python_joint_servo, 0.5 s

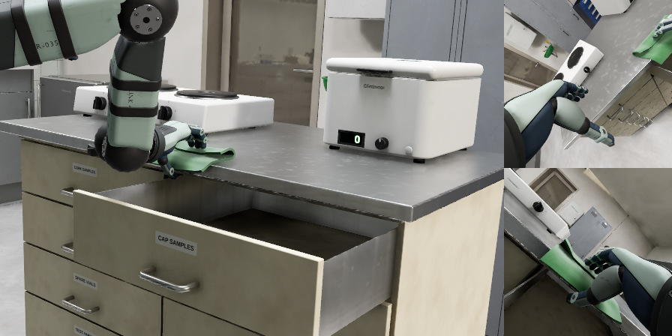R joints 119 42 8 122 -62 53 -88, 559 -223 163, 70 14 -70, 71 1 71, 61, tips 13 3 104, 18 76 105, 3 77 105, -11 77 102. L joints 151 13 67 108 67 -17 3, 460 35 337, 0 0 -100, -100 0 0, 81, tips 13 10 103, 18 -89 104, 3 -89 105, -11 -90 102. Torso joints 664. Camera -292 -1030 388, 78 59 -20, 61 -79 5
right.servo_j([2.069, 0.725, 0.133, 2.138, -1.091, 0.919, -1.541])
right.gripper.move(0.061)
right.move_thumb(0.013, 0.003, 0.104)
right.move_index(0.018, 0.076, 0.105)
right.move_middle(0.003, 0.077, 0.105)
right.move_ring(-0.011, 0.077, 0.102)
left.servo_j([2.635, 0.233, 1.170, 1.878, 1.166, -0.299, 0.053])
left.gripper.move(0.081)
left.move_thumb(0.013, 0.010, 0.103)
left.move_index(0.018, -0.089, 0.104)
left.move_middle(0.003, -0.089, 0.105)
left.move_ring(-0.011, -0.090, 0.102)
torso.move(0.664)

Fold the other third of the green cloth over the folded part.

right.servo_j([2.082, 0.734, 0.124, 2.163, -1.105, 0.919, -1.566])
right.gripper.move(0.048)
right.move_thumb(0.012, 0.009, 0.104)
right.move_index(0.018, 0.068, 0.105)
right.move_middle(0.003, 0.069, 0.105)
right.move_ring(-0.011, 0.069, 0.102)
